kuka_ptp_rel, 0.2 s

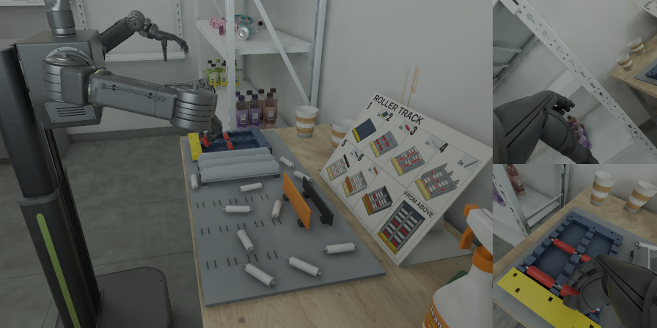R joints 79 31 -95 113 64 -66 98, 428 13 68, -39 35 -85, 91 -1 -42, 13, tips 12 25 105, 21 49 105, 6 51 105, -8 35 47, -18 35 43. L joints 133 116 -104 130 77 -68 16, 389 441 280, 31 0 -95, -95 0 -31, 81, tips 13 10 103, 18 -89 104, 3 -90 105, -11 -90 102, -24 -88 86. Torso joints 788. Base. Camera 252 -1100 541, 25 85 -46, 96 -28 0

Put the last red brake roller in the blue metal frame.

R: PTP_REL {A1 0.31, A2 0.15, A3 -0.26, A4 0.28, A5 0.10, A6 0.14, A7 0.19}
R: GRIP(0.3)
L: PTP_REL {A1 0.09, A2 -0.11, A3 0.23, A4 0.01, A5 0.15, A6 -0.26, A7 0.08}
SET_torso({t1 -1.4})
